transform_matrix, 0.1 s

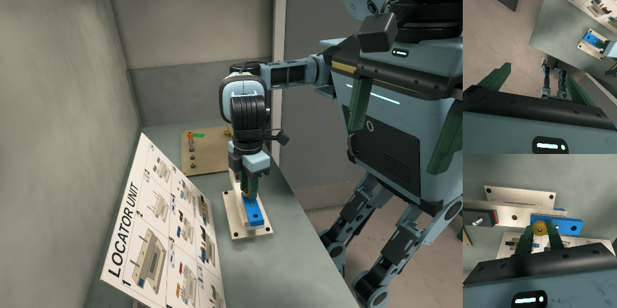R 510 13 983, 1 -1 -100, -11 99 -1, 29. L 432 291 1239, 0 0 -100, 0 -100 0, 110. Base. Camera 721 501 1407, -28 -81 -51, -93 36 -5
right matrix: -0.993 -0.114 0.007 0.510 -0.114 0.993 -0.013 0.013 -0.006 -0.014 -1.000 0.983; gripper: 0.029
left matrix: 1.000 0.000 -0.005 0.432 0.000 -1.000 -0.001 0.291 -0.005 0.001 -1.000 1.239; gripper: 0.110
base: 0.000 0.000 0.000

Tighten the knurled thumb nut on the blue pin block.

right matrix: -0.918 0.397 0.008 0.509 0.397 0.918 -0.016 0.014 -0.014 -0.012 -1.000 0.983; gripper: 0.000
left matrix: 1.000 0.000 -0.004 0.432 0.000 -1.000 -0.002 0.292 -0.004 0.002 -1.000 1.239
